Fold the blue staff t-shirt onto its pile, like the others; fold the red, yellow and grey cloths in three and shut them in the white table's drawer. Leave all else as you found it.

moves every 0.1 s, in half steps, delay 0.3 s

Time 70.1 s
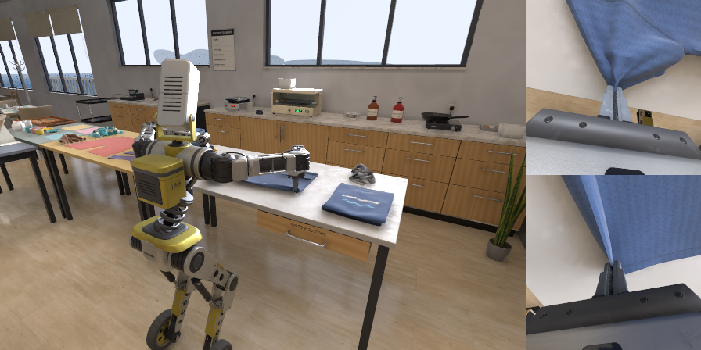C522 R545655572500600500551500586004e536589501 L420647604500600500586500449004e349583607

R496500456 L494494458
R496500456 L494494458
R496500456 L494494456
R496500456 L494494456e508488501
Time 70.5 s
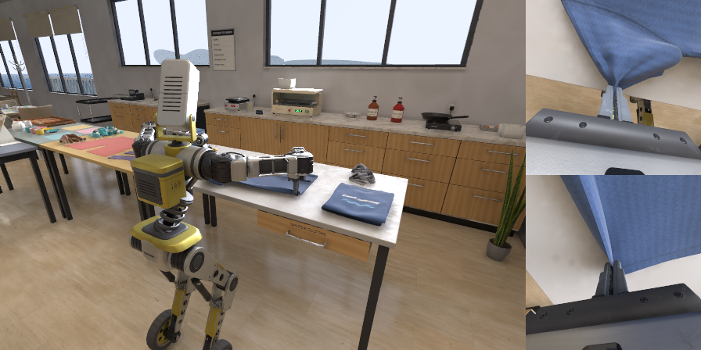C522 R544655563500600501551500586004e538589493 L419646595500600500586500449004e348582607

R496500456 L494494458
R496502456 L494494458
R496502456 L494494456
R494502456 L494494456
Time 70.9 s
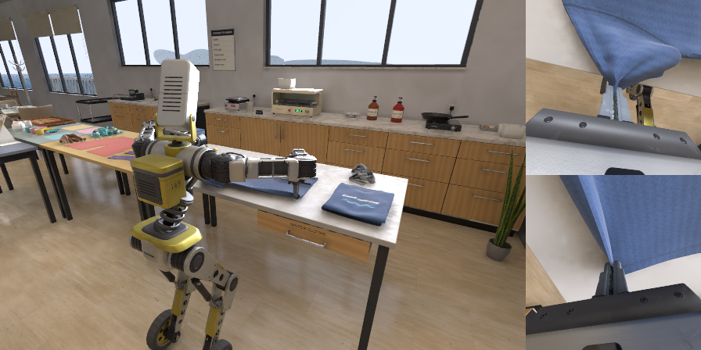C522 R543655553500600501551500586004e539589483 L418644586500600500586500449004e349581607

R496500456 L494494458
R497500461 L494496462
R497500465 L495496466
R497500473 L497496473
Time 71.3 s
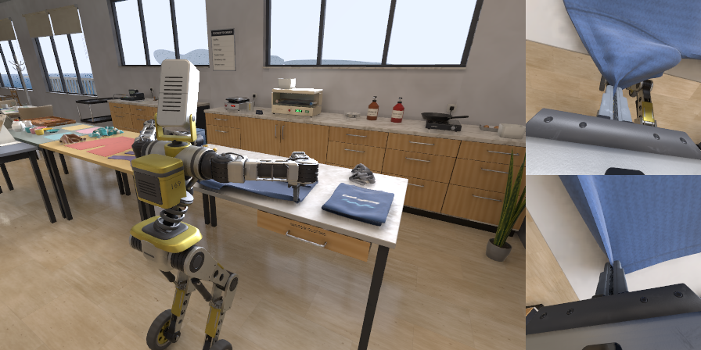C522 R542655543500600500551500586004e539589473 L416643576500600500586500449004e352580608

R498500480 L498498480
L500500489
R499500497
L498500499
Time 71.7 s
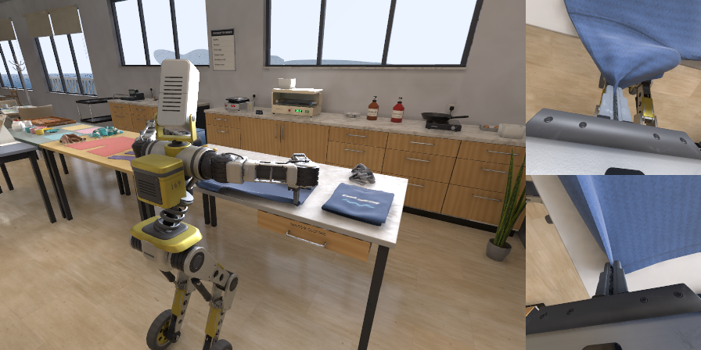C522 R541655536500600500551500586004e538589465 L415642569500600500586500449004e355579609

R500500500
hold
hold
hold
R502500501
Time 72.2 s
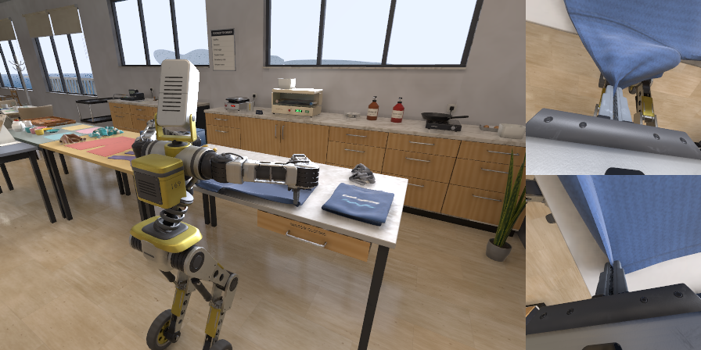C522 R541655536500600500551500586004e538589464 L415642568500600500586500449004e356579609

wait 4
R500496500 L501484503
R500492500 L502466505
R501490503 L505454510
R501488503 L505446515
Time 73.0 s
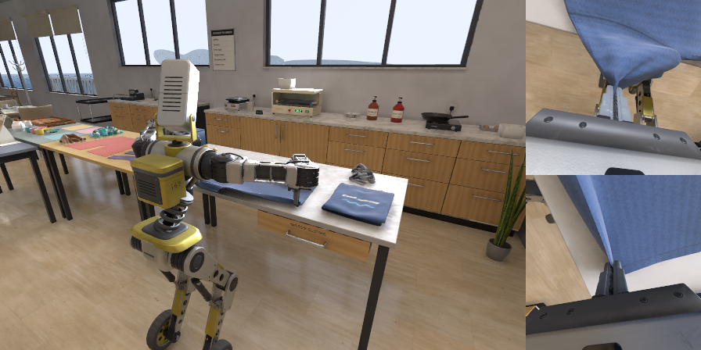C522 R541655536500600500551500586004e538589464 L415642568500600500586500449004e356579609

R501486503 L508446520e490470492
R502486501 L511452523e494470492
R503486503 L513458524e498480495
R502488505 L514462526
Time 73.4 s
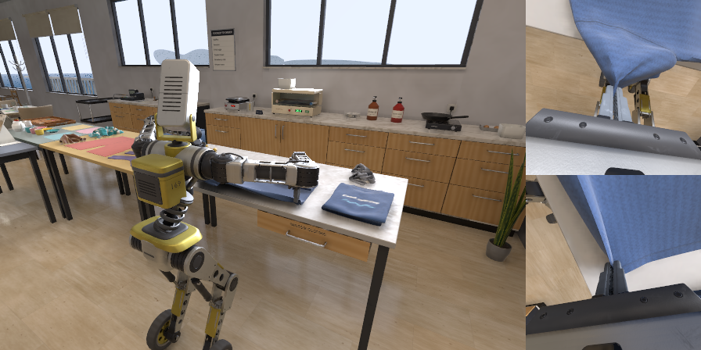C522 R542653536500600500551500586004e538589464 L416631571500600500586500449004e354574608

R504488506 L518466532
R506488506 L523468538
R507488511 L525470543
R506488513 L526474547
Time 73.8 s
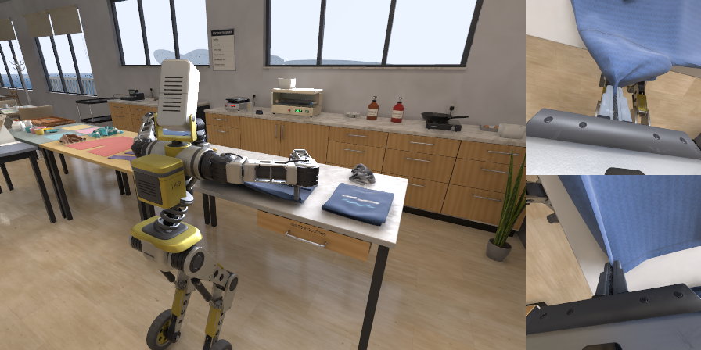C522 R542650537500600500551500586004e538588465 L420622577500600500586500449004e354569606

R507490511 L527482550
R507492511 L527490550
R507494511 L527496550
R507494511 L528500548
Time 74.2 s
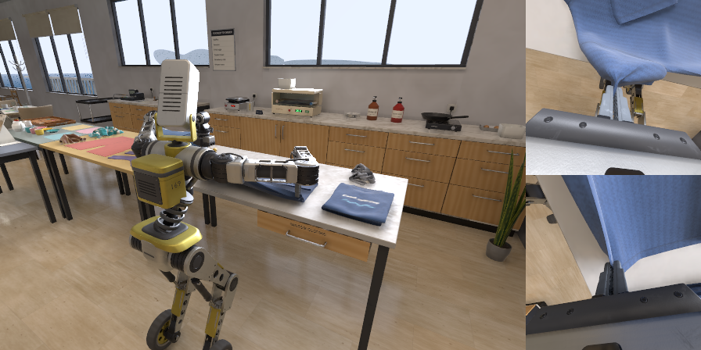C522 R543647539499600500551500586004e538588467 L425616586500600500586500449004e356568606

R508494513 L528500548
R508494513 L529500550
R508496513 L529500550
R508498513e500488517 L528500548
